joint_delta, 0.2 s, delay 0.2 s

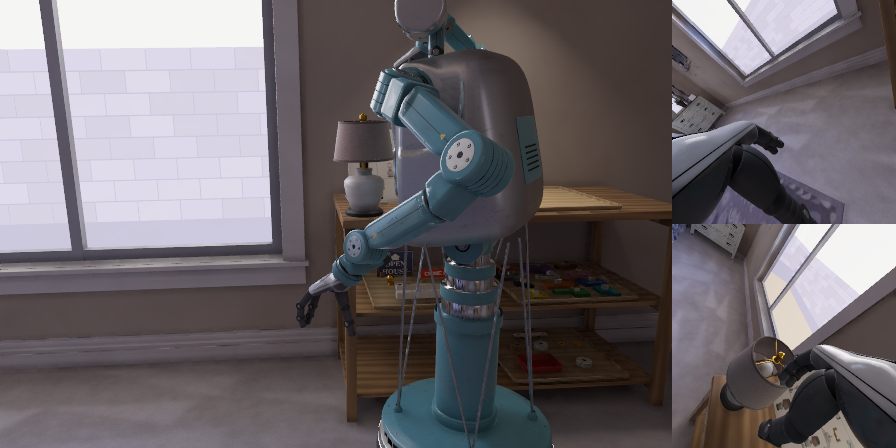R joints 156 69 -79 144 115 -104 82, 303 -249 1133, 0 0 -100, 99 -11 0, 59, tips 15 10 125, 24 84 125, 6 84 125. L joints -57 32 14 123 16 -21 19, 191 375 631, 0 0 -100, -100 0 0, 96, tips 15 12 123, 21 -106 124, 4 -106 125. Torso joints 219. Base. Camera -397 1263 1097, 52 -82 -22, -85 -53 -2

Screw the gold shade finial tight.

done
